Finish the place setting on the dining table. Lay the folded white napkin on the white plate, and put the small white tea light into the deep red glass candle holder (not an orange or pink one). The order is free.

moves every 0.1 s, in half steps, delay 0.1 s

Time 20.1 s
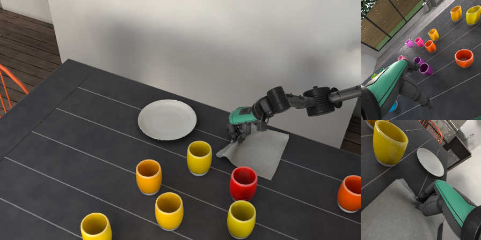C544 R548768508500600500408500539000t515536624i521550626m506550626r487547621l472549609e623765549 L672713441500600500545500589096t515512623i521394624m504394625r487393622l472396602e746693413

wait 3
R489490506501500503500
R475472513503498508500
R459452520504496512500m499486492
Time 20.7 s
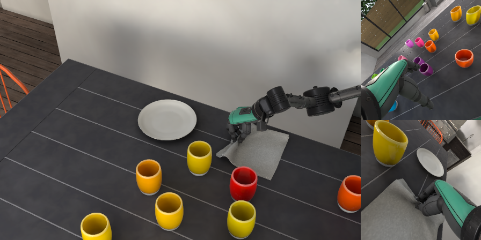C544 R547767508499600500408499539000t515536624i521550626m506551626r487547621l472549609e622764549 L672713441500600500545500589096t515512623i521394624m504394625r487393622l472396602e746693413

R451440525505496515500
R440446529506496516500
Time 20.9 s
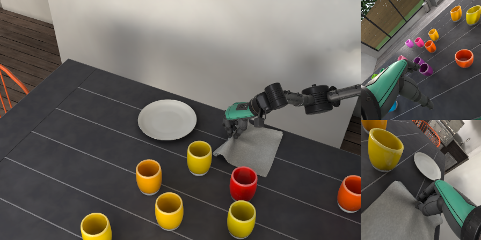C544 R543763510495600502408495538000t515536624i521551626m506551626r487547621l472549609e621762550 L672713441500600500545500589096t515512623i521394624m504394625r487393622l472396602e746693413

R431462530506496516500
R424480531506496518500 L500500500
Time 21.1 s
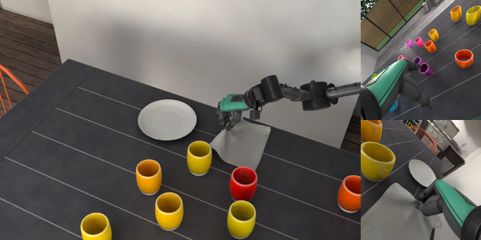C544 R537757513490599504408489537000t515536624i521551626m504551626r487547621l472549609e618758550 L672713441500600500545500589096t515512623i521394624m504394625r487393622l472396602e746693413

R420490531506496518500
R418496531506496518500
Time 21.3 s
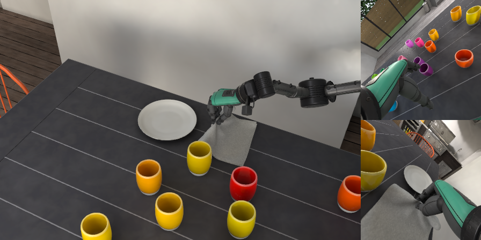C544 R528754517484599506408483535000t515536624i521551626m504551626r487547621l472549609e616756551 L672713441500600500545500589096t515512623i521394624m504394625r487393622l472396602e746693413

R419496529506496518500e488474504
R420498530506494516500e486470503
